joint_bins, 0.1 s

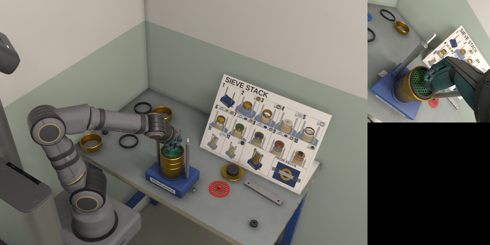R joints 51 -24 22 137 43 39 -56, 373 -82 154, 0 0 -100, 100 0 0, 6, tips 12 29 105, 18 47 105, 4 47 105. Torso joints 427. Base. Camera -506 -713 1207, 63 42 -65, 56 -83 1

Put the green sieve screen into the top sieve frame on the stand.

127 129 128 129 129 126 127 0 128 128 128 128 128 128 128 128 128 128 128 128 128
